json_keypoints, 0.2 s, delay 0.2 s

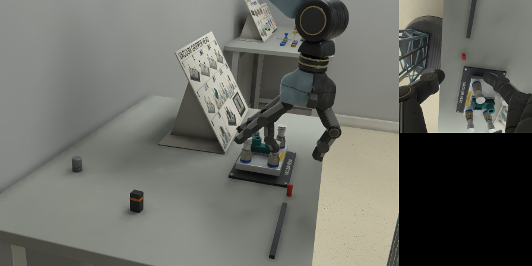R 221 208 115, 7 -1 -100, 97 25 6, 71, tips 0 -51 176, 30 122 159, 0 44 177, -30 123 158. Base. Camera 49 1141 488, 37 -86 -35, -91 -41 5
{"arm": {"points": [212.8, 208.8, 235.1, 176.7, 196.9, 112.5, 264.9, 219.3, 118.3], "thumb": [0.0, -50.8, 175.7], "index": [30.3, 122.4, 158.6], "middle": [0.0, 43.7, 177.5], "ring": [-30.3, 123.3, 158.3]}, "base": [0.0, 0.0, 0.000]}

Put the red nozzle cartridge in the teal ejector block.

{"arm": {"points": [210.5, 223.6, 201.0, 169.4, 213.0, 77.9, 267.2, 238.8, 84.8], "thumb": [0.0, -53.6, 175.9], "index": [30.3, 124.4, 156.8], "middle": [0.0, 51.2, 177.8], "ring": [-30.3, 126.3, 156.2]}}
